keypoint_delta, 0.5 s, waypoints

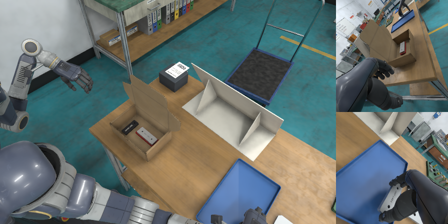R 251 809 142, 0 100 1, 64 -1 77, 82, tips 15 0 126, 22 87 129, 2 108 125, -13 99 121, -28 98 106. L -391 692 667, 18 98 1, -94 17 31, 60, tips 15 -9 125, 21 -84 125, 4 -84 126, -12 -85 122, -27 -87 109. Base. Camera 1708, 0 79 61, 100 0 0

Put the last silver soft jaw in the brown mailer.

R464470539525501501476501498t498535498i498497501m503474500r502491501l500500500 L500500500495501501504499499t500500500i500500500m500500500r500500500l500500500 B500500500
